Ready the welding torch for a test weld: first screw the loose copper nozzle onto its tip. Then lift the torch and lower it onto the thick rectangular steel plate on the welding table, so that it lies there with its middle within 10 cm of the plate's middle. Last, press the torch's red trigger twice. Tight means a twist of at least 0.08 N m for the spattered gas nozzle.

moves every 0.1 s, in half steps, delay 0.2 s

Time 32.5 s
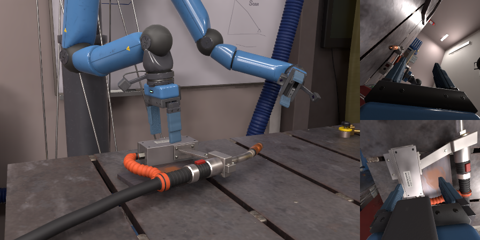C513 R492563472509600501549497413094e427517523 L581542516468511406534409478070e528508594

R547498430499488506460
R547504430499488506460
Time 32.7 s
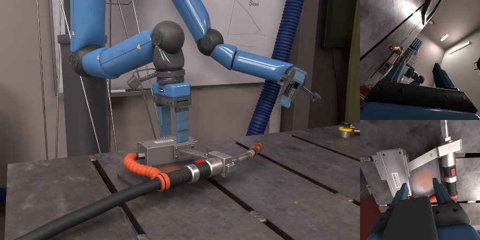C513 R499561462506600501554498416058e436519516 L582542516468511406535409478070e528508594

R546506432497490505463
R539506444498492503500
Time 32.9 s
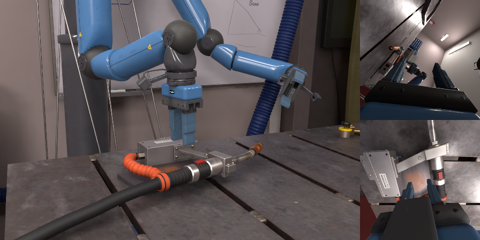C513 R504561454503600501558499418029e444520509 L582542516468511406535409478070e528508594

R527504460498494503500
R514502480
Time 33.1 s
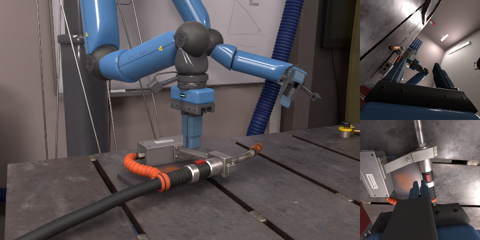C513 R509562447501600501561500420001e451520502 L581542516468511406535409478070e528508594

R503500495
hold
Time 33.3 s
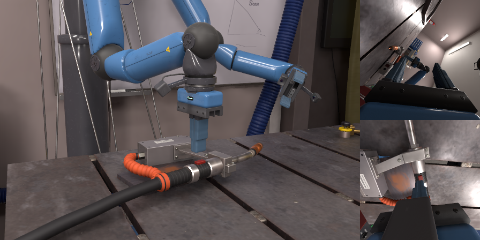C513 R512563443500600500562501422000e455519498 L582542516468511406535409478070e528508594

hold
R501514503500498500500
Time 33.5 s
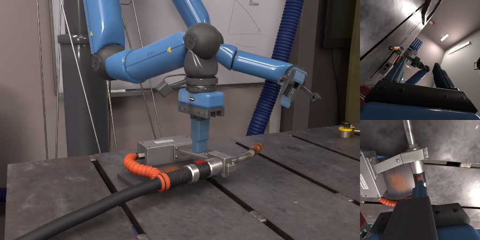C513 R512563443500600500562500422000e455519498 L582542516468511406535409478070e528508594

R502530504500496500500
R501534503
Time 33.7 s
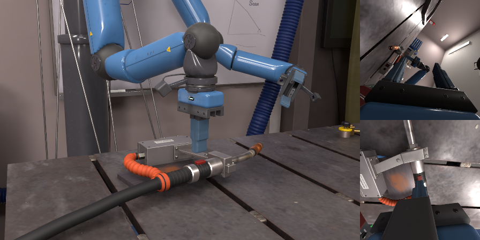C513 R512563443500600500562500422000e455519498 L581542516468511406535409478070e528508594

R499526502
R499514502
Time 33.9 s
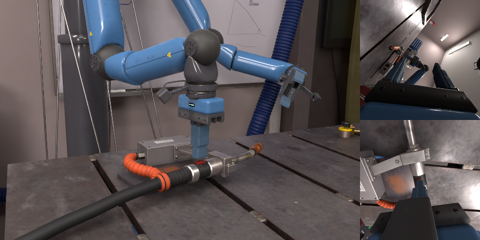C513 R512567444500600500563500423000e455519498 L582542516468511406535409478070e528508594

R499504502
R499492502
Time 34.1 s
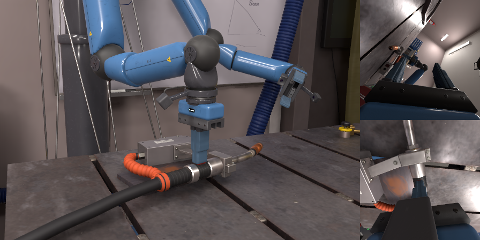C513 R512569444500600500564500423000e454519499 L582542516468511406535409478070e528508594

R499484502
R499488502
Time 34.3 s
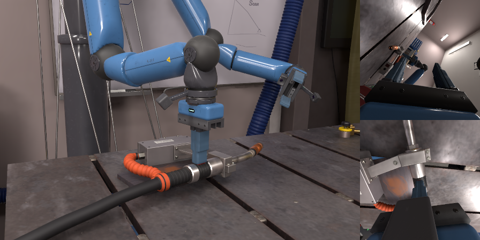C513 R512569444500600500563500423000e454519499 L581542516468511406535409478070e528508594

R499496502
R500508500
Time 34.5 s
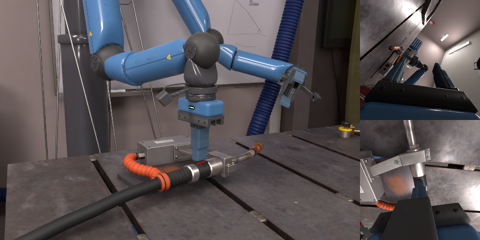C513 R512567444500600500563500423000e454519499 L582542516468511406535409478070e528508594

R500518500
R500514500
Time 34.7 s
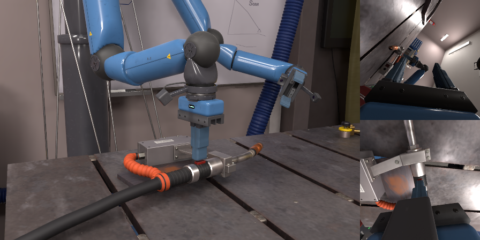C513 R512567444500600500563500423000e455519499 L582542516468511406535409478070e528508594

R500504500
R500490500
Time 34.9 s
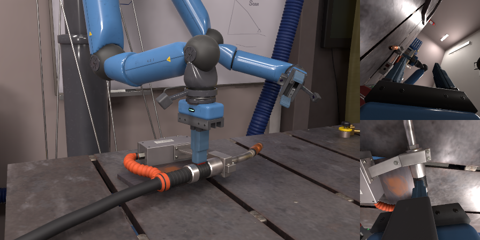C513 R512569444500600500563500423000e454519499 L581542516468511406535409478070e528508594

R500474500500500500514
R500460500500500500512
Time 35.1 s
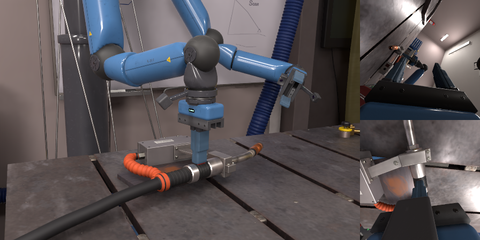C513 R512569444500600500563500423000e454519499 L581542516468511406535409478070e528508594

R501448498498500499535
R508442491496500495500
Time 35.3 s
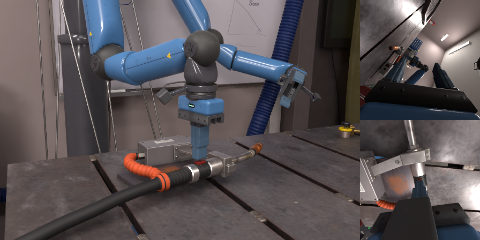C513 R512566444500600500563500423000e455519499 L582542516468511406535409478070e528508594

R517440482492500491540
R523446479490500490540
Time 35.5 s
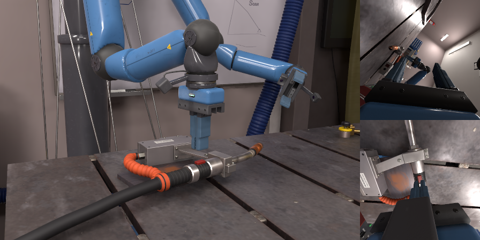C513 R512560443501600499563499423012e455519498 L582542516468511406535409478070e528508594

R522454481490500490500
R514472487
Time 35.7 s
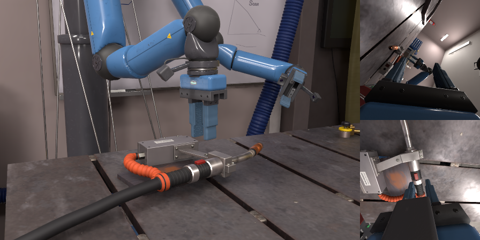C513 R514553441505600495563493423036e456519497 L581542516468511406535409478070e528508594

hold
hold
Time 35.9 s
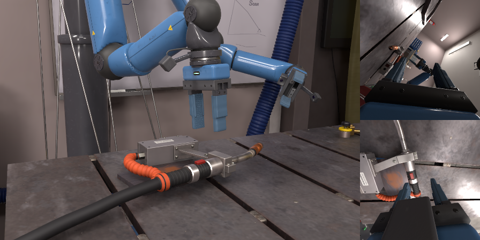C513 R517549439508599492563488423054e457519496 L582542516468511406535409478070e528508594

hold
hold
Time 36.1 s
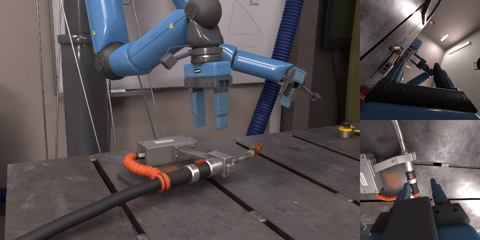C513 R517548439508599492563488423054e458518495 L582542516468511406535409478070e528508594

hold
hold
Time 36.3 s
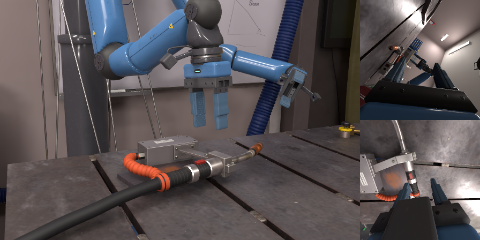C513 R517548439508599492563488423054e458518495 L581542516468511406535409478070e528508594

hold
hold
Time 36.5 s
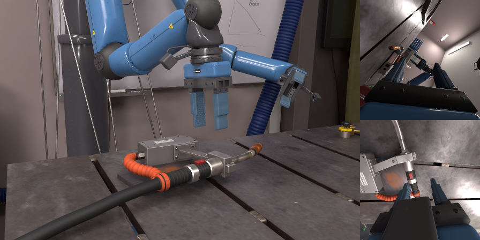C513 R517548439508599492563488423054e458518495 L581542516468511406535409478070e528508594

hold
hold
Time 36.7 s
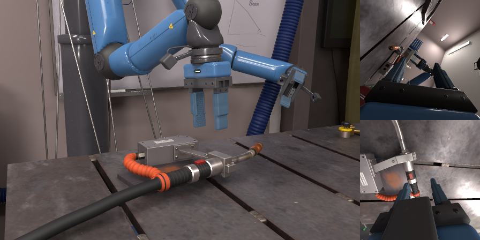C513 R517548439508599492563488423054e458518495 L582542516468511406535409478070e528508594

done
